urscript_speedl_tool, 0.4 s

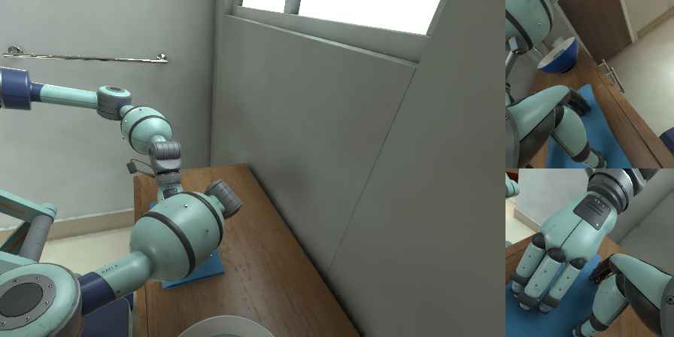R -75 526 496, 0 100 2, -37 -2 93, 80, tips 15 -1 124, 20 95 125, 4 94 125, -13 95 121. L -158 528 467, 0 100 -1, -40 1 92, 80, tips 15 1 124, 21 -95 125, 4 -94 125, -13 -94 122. Camera 548, 6 53 84, 99 -11 0

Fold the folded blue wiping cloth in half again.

speedl(in_tool([0.000, 0.000, 0.003, 0.00, 0.00, 0.00]), a=5) # right
rq_move(53) # right
set_thumb([0.003, 0.009, 0.000]) # right
set_index([0.003, 0.000, -0.003]) # right
set_middle([0.001, -0.010, -0.001]) # right
set_ring([0.000, -0.010, 0.000]) # right
speedl(in_tool([0.000, 0.000, 0.000, 0.00, 0.00, 0.00]), a=5) # left
rq_move(51) # left
set_thumb([0.000, 0.000, 0.000]) # left
set_index([0.001, 0.009, 0.001]) # left
set_middle([0.000, 0.011, 0.000]) # left
set_ring([0.000, 0.005, 0.000]) # left
